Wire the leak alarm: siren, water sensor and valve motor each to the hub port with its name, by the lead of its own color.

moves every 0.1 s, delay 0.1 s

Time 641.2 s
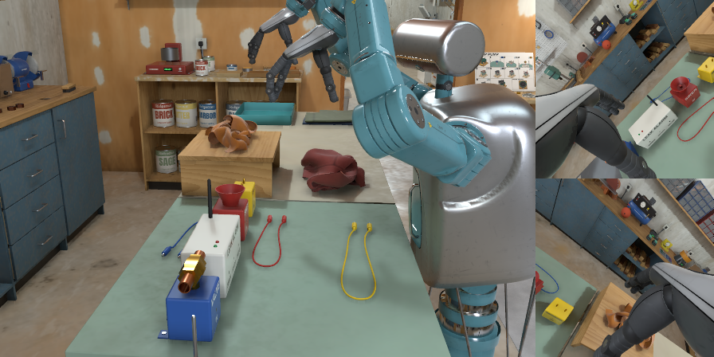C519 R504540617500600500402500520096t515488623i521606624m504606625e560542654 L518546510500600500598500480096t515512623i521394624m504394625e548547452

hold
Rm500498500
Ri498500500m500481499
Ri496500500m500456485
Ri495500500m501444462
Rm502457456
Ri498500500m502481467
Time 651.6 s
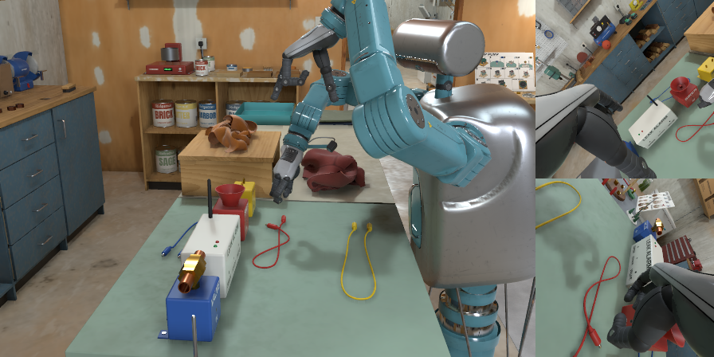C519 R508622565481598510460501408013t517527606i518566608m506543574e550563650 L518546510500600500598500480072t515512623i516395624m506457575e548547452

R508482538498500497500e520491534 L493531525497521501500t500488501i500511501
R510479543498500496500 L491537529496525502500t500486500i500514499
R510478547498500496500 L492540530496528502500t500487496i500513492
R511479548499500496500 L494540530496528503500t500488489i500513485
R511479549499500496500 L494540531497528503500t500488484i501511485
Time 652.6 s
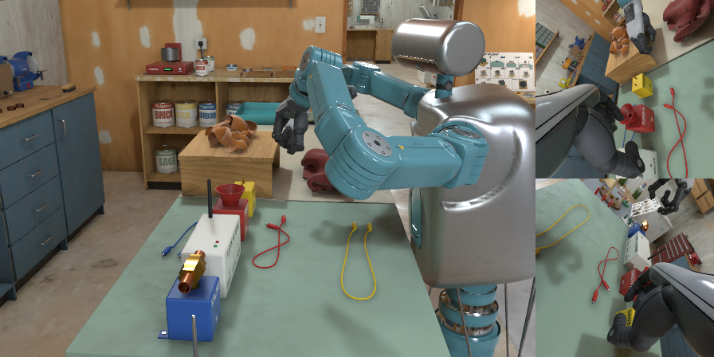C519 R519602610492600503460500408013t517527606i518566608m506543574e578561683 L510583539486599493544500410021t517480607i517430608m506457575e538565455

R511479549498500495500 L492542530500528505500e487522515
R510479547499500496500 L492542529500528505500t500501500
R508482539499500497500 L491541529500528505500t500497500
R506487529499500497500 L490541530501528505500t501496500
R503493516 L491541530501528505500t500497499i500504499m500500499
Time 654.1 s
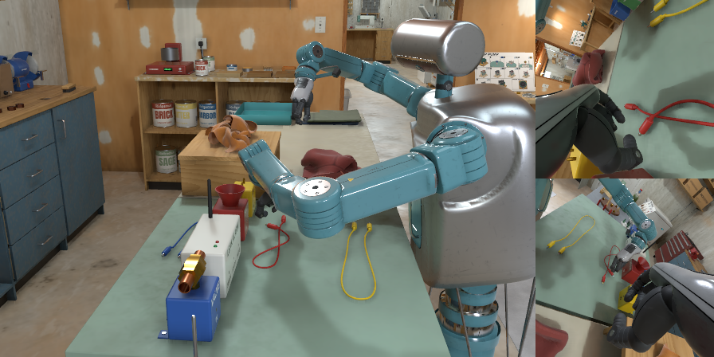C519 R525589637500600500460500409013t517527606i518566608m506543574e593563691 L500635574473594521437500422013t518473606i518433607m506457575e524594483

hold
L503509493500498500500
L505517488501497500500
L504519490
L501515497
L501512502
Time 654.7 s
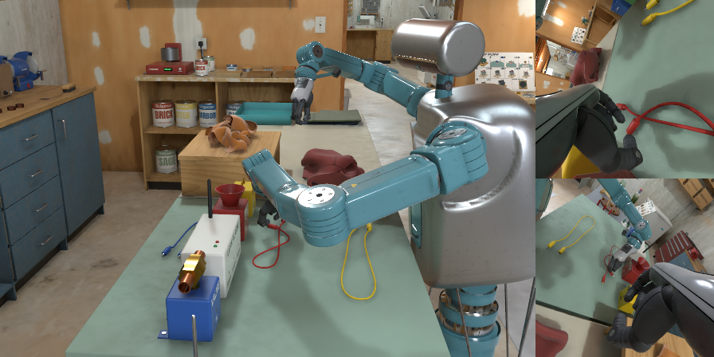C519 R525589637500600500460500409013t517527606i518566608m506543574e593563691 L501640570473594521439500421013t518473606i518433607m506457575e527597479

L503509505
L504508505
L504507504
L502504503
hold
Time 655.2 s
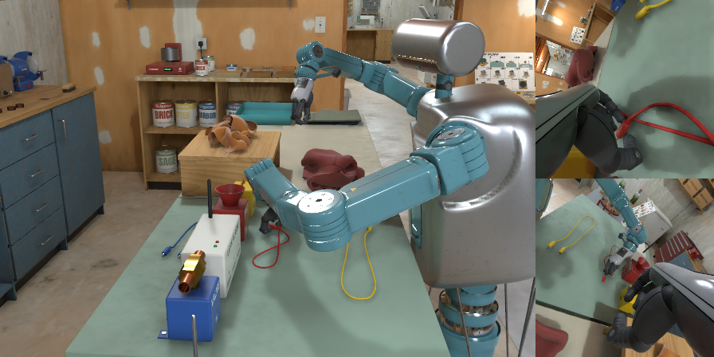C519 R525589637500600500460500409013t517527606i518566608m506543574e593563691 L503645572473594521439500421013t518473606i518433607m506457575e527600480

hold
L500501500i500500501
Li499500501
hold
Li499499501
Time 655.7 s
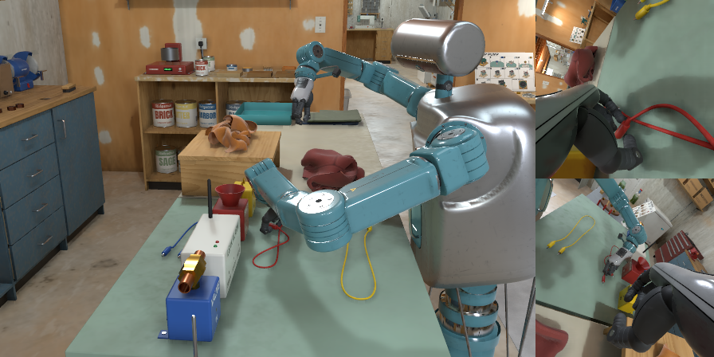C519 R525589637500600500460500409013t517527606i518566608m506543574e593563691 L503645572473594521439500421012t518473606i518434607m506457575e527600480

Lt500499500i500500501
Lt500495500i500504501
hold
Li501505500
Lt500498500i501505500
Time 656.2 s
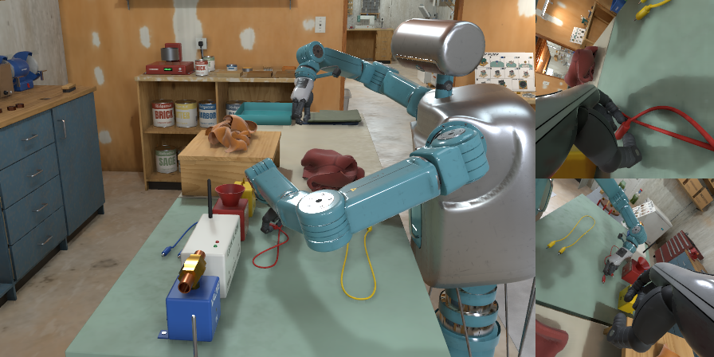C519 R525589637500600500460500409013t517527606i518566608m506543574e593563691 L503645573473594522439501421008t518470606i518436608m506457575e527600480

Lt500498500i501505500
Lt500498500i500505500
Lt500498500i500505500
Lt500499500i500501500
Lt501493496i502508496m500500498
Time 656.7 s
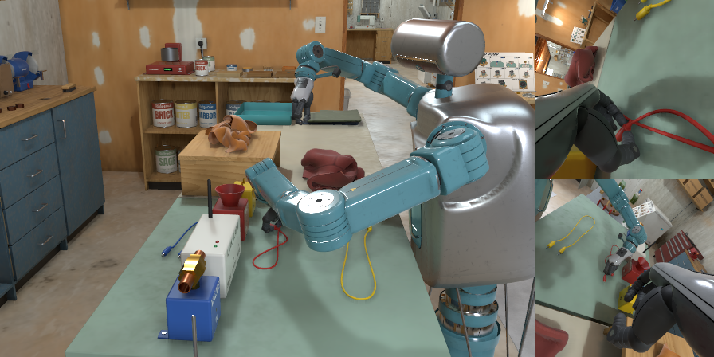C519 R525589637500600500460500409013t517527606i518566608m506543574e593563691 L503645573473594522439501421003t518467606i518441608m506457575e527600480

Lt502485491i503515491m500500497
Lt502481489i504519488m500500497
Lm500500497
Lt502482490m500500497
Li504519488m500500497
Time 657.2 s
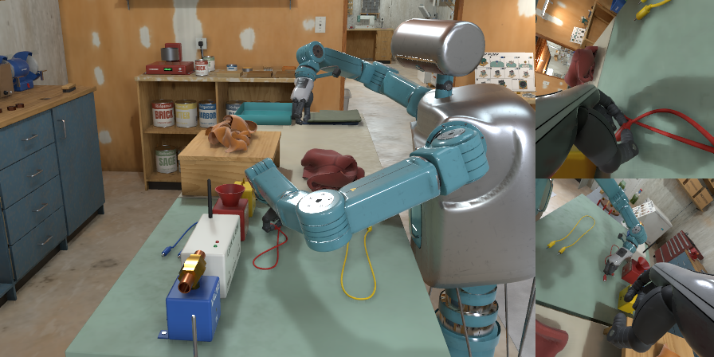C519 R525589637500600500460500409013t517527606i518566608m506543574e593563691 L503645573473594522439501421000t518464605i519443607m506457571e527600480

Lm500500497
Lm500500497
hold
Lt502481489i504519487m500500497
hold
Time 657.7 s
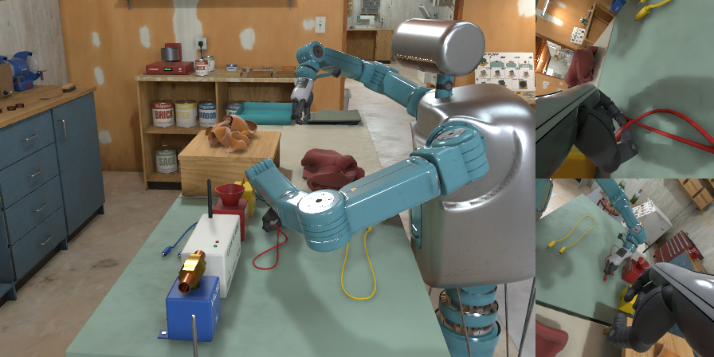C519 R525589637500600500460500409013t517527606i518566608m506543574e593563691 L503645572473594522439501421000t518464605i518443608m506457567e527600480

hold
Lt503482489m500499498
hold
L499501499
L499494499499499500500
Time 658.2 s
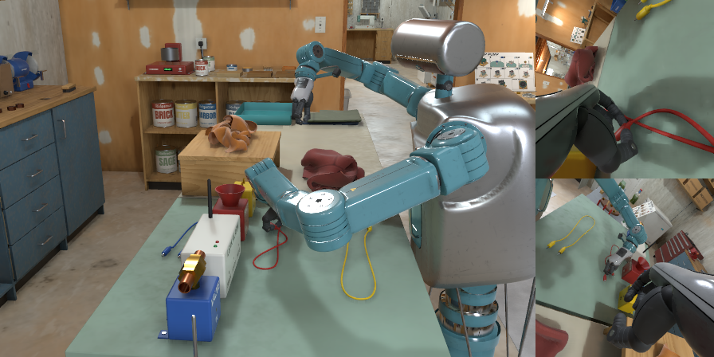C519 R525589637500600500460500409013t517527606i518566608m506543574e593563691 L503645573473594522439501421000t517464605i519443608m506456563e527600480

L499484498499498499500
L499479497499493498500t502484491i503517489m500499499
L499482496498487497500t502488494i503514492m500499498
L499486493498484496500t501492497i501510495e499487491
L498490490498483495500t501492496
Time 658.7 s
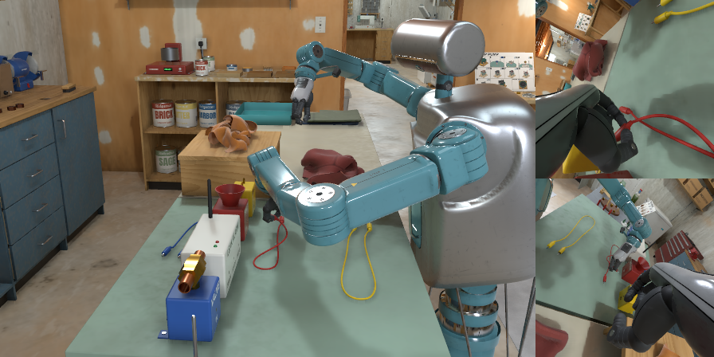C519 R525589637500600499460500409013t517527606i518566608m506543574e593563691 L503637571474595515450500413000t517464605i518443608m506455562e526596478

L497494488498483495500t501491496i502511494m500500501
L496497487498483495500
L494500487498483495500i502510494
L491503489499484495500
L489506493499487496500
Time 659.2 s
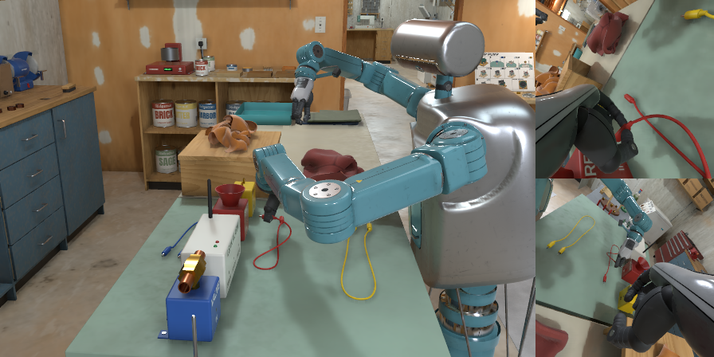C519 R525589637500600499460500409013t517527606i518566608m506543574e593563691 L501635564480598505480500402001t517464606i518443609m506455562e528592473

L488507497499492498500
L491505500500496499500
hold
hold
hold
L497499501500498502500
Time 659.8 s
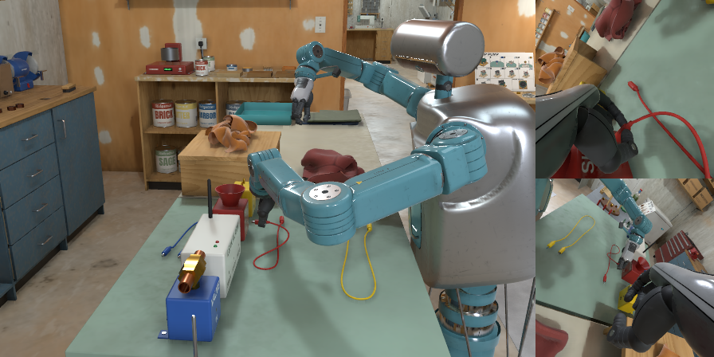C519 R525589637500600500460500409013t517527606i518566608m506543574e592563691 L497637563483598502491501400001t517464606i518443609m506455562e528593472

L495498501500496504500
L496498501
hold
hold
hold
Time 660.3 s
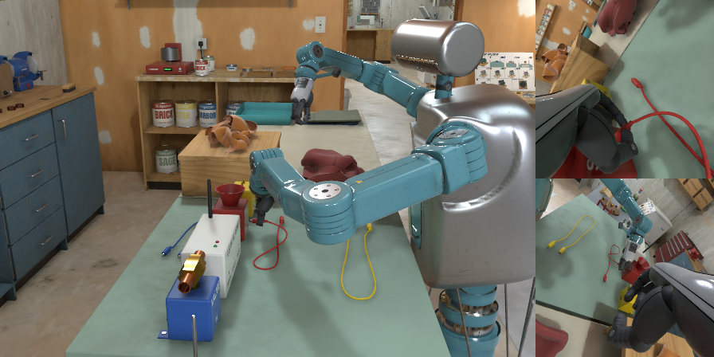C519 R525589637500600500460500409013t517527606i518566608m506543574e592563691 L495637563479598502494500400001t517464606i518443609m506455562e528592472

hold
L499500501
L497500501
L495500500
L494500500
L495500501
L495499501
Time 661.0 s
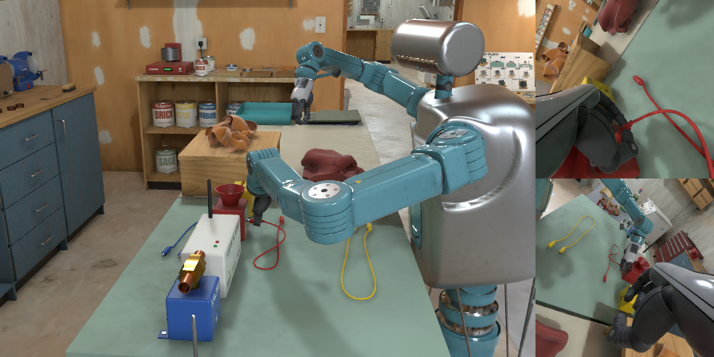C519 R525589637500600500460500409013t517527606i518566608m506543574e592563691 L493637563479598501494500400001t518464606i518443608m506455562e527593473

L495499500t501489494i503512493
Lt501487493i503514492
L497500500t501485491i502515490
Lt500483490i498516489
Lt501481489i502518488
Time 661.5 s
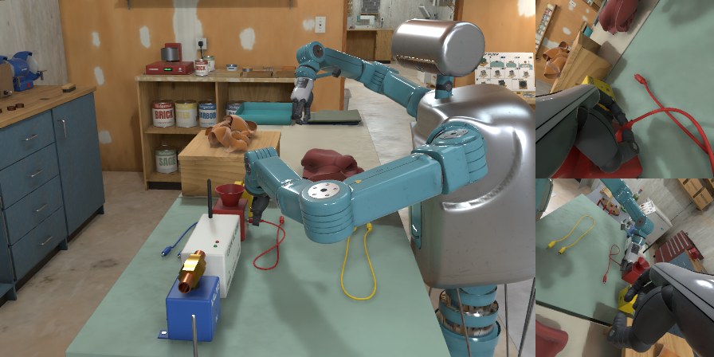C519 R525589637500600500460500409013t517527606i518566608m506543574e592563691 L492637563479598502494500400001t519464606i519443608m506455562e527592474

Lt502480488i504519487
hold
hold
L496500500500502500500
L494499499500504500500
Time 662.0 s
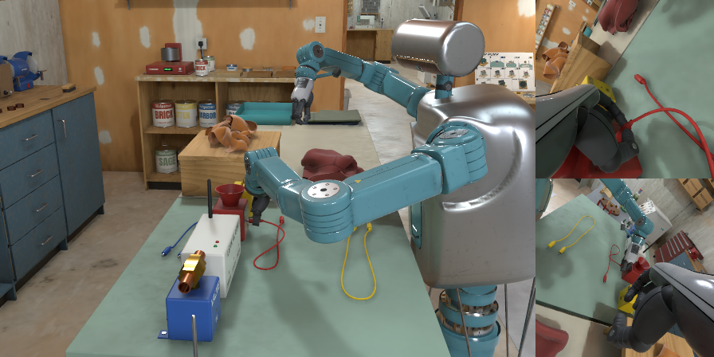C519 R525589637500600500460500409013t517527606i518566608m506543574e593563691 L492637563479598502493500400000t519464606i519443608m506455562e527593474

L492499499500503501500
L490499500
L490499500
L491499499500500500500
L491499499
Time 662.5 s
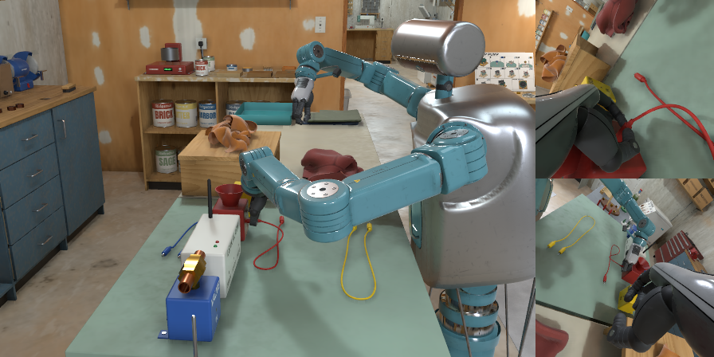C519 R525589637500600500460500409013t517527606i518566608m506543574e593563691 L491637563479598502489500401000t520464606i519443608m506455562e527593475

L490499499
hold
hold
L495499499
L499499499e500496498
L502500499
